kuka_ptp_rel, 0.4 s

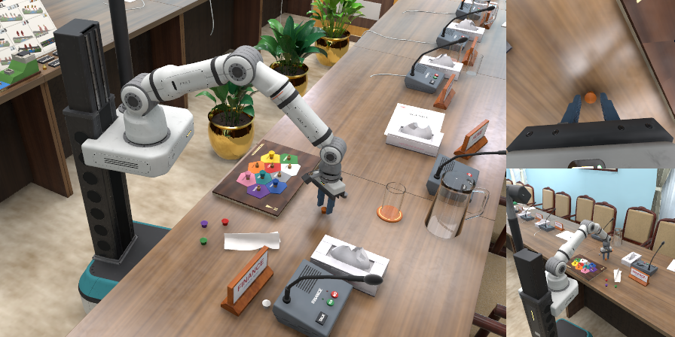R joints 7 59 73 0 48 -53, 718 -75 26, 0 0 -100, -73 69 0, 36. Torso joints 486. Base. Camera 780 -1366 1105, -19 78 -59, 97 26 3

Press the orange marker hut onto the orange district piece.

PTP_REL {A1 0.02, A2 0.64, A3 -0.17, A4 0.00, A5 -0.47, A6 -0.02}
